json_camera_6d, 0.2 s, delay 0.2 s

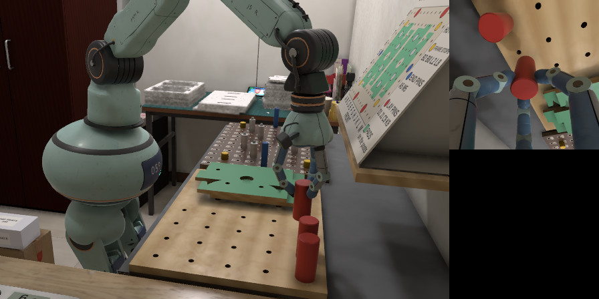R 151 71 768, 2 95 31, -42 -27 87, 27, tips 0 -22 146, 20 12 146, -17 10 146. Base. Camera 1311, 3 -95 -32
{"arm": {"position": [0.151, 0.071, 0.768], "rotation": [-0.906, 0.150, -0.395, -0.422, -0.270, 0.865], "gripper": 0.027, "thumb": [0.000, -0.022, 0.146], "index": [0.020, 0.012, 0.146], "middle": [-0.017, 0.010, 0.146]}, "base": [0.000, 0.000, 0.000]}

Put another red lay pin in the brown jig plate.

{"arm": {"position": [0.114, 0.026, 0.841], "rotation": [-0.906, 0.141, -0.399, -0.423, -0.278, 0.862], "gripper": 0.012, "thumb": [0.000, 0.006, 0.130], "index": [-0.015, -0.009, 0.120], "middle": [0.016, -0.009, 0.120]}, "base": [0.000, 0.000, 0.000]}
